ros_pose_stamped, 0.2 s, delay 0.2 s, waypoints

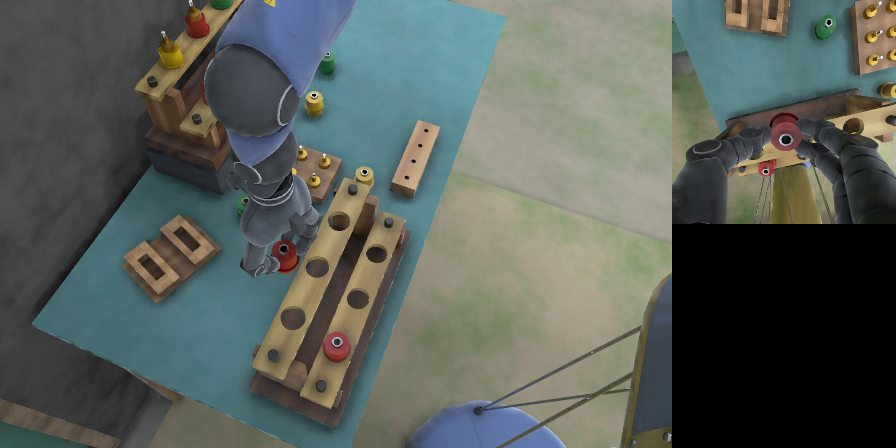R 646 -60 238, 0 -2 -100, -24 -97 2, 28, tips 0 -26 176, 15 25 178, -15 24 178. Base. Camera 425 231 944, 20 -46 -86, -90 -43 2
pose: {position: {x: 0.6457, y: -0.0603, z: 0.2380}, orientation: {x: 0.993, y: -0.119, z: 0.003, w: 0.010}}
gripper: {position: 0.0280}
thumb: {thumb_x: 0.0000, thumb_y: -0.0257, thumb_z: 0.1756}
index: {index_x: 0.0152, index_y: 0.0251, index_z: 0.1776}
middle: {middle_x: -0.0152, middle_y: 0.0244, middle_z: 0.1775}
base: {forward: 0.0000, left: 0.0000, turn_left: 0.000}

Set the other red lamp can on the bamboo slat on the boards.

pose: {position: {x: 0.6011, y: -0.0884, z: 0.2352}, orientation: {x: 0.996, y: -0.085, z: -0.003, w: 0.018}}
gripper: {position: 0.0139}
thumb: {thumb_x: 0.0000, thumb_y: -0.0040, thumb_z: 0.1676}
index: {index_x: 0.0152, index_y: 0.0067, index_z: 0.1716}
middle: {middle_x: -0.0152, middle_y: 0.0072, middle_z: 0.1722}
base: {forward: -0.0001, left: 0.0000, turn_left: 0.001}
